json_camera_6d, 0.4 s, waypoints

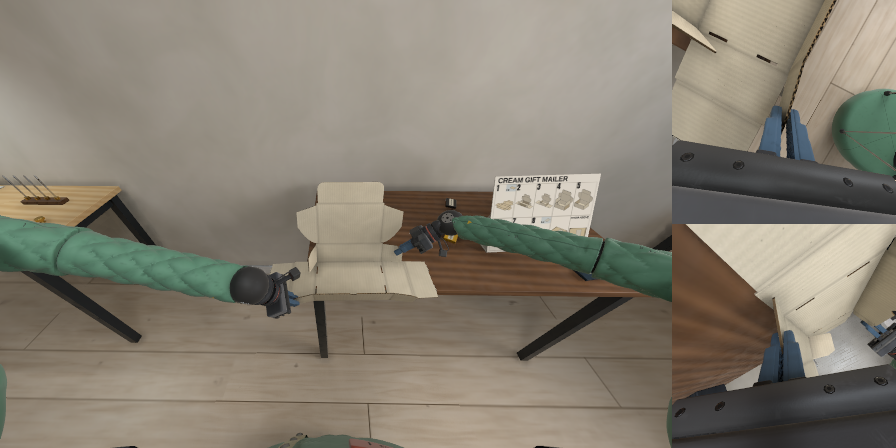R 234 103 849, -77 51 37, -17 40 -90, 2. L -129 239 698, 35 45 82, 27 79 -55, 8. Base. Head 0 41. Camera 697, 0 -75 -67
{"right": {"position": [0.234, 0.103, 0.849], "rotation": [0.612, 0.759, 0.221, -0.171, 0.400, -0.900], "gripper": 0.002}, "left": {"position": [-0.129, 0.239, 0.698], "rotation": [0.895, -0.417, -0.157, 0.271, 0.788, -0.552], "gripper": 0.008}, "base": [0.000, 0.000, 0.000], "head": [0.000, 0.721]}

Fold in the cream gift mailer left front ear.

{"right": {"position": [0.228, 0.110, 0.834], "rotation": [0.555, 0.829, 0.064, -0.445, 0.361, -0.819], "gripper": 0.000}, "left": {"position": [-0.129, 0.239, 0.698], "rotation": [0.895, -0.418, -0.157, 0.271, 0.788, -0.553], "gripper": 0.009}, "base": [0.000, 0.000, 0.000], "head": [0.000, 0.721]}
